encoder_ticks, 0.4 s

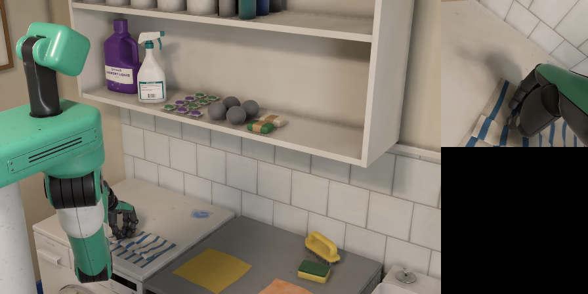R joints -46 24 81 -25 -79 44, 597 433 21, -3 0 -100, 100 2 -3, 14, tips 21 41 153, 30 75 154, 6 75 154. Camera -658 -972 1124, 74 55 -38, 59 -81 -1
1528,2324,2966,1768,1145,2546,14,21,41,153,30,75,154,6,75,154

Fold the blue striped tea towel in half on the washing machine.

1522,2316,2974,1764,1145,2551,29,21,34,153,30,85,155,6,84,155
